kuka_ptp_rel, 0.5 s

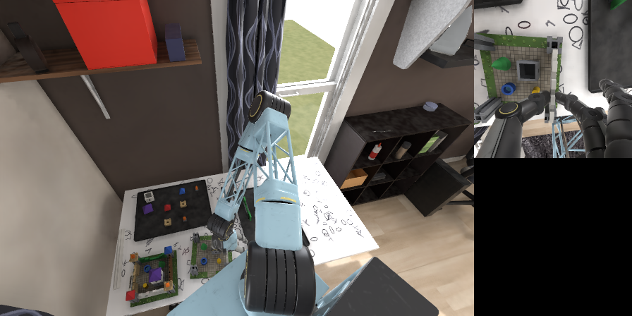R joints 43 75 28 141 43 -47 54, 354 -58 108, 0 -6 -100, -56 -83 5, 2, tips 0 -15 174, 30 94 176, 0 11 176, -30 96 176. Torso joints 724. Base. Camera 3 153 1166, 55 -43 -72, -62 -79 0

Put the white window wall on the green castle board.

PTP_REL {A1 -0.06, A2 1.67, A3 -0.67, A4 -1.08, A5 -1.15, A6 -0.41, A7 0.25}
GRIP(0.0)
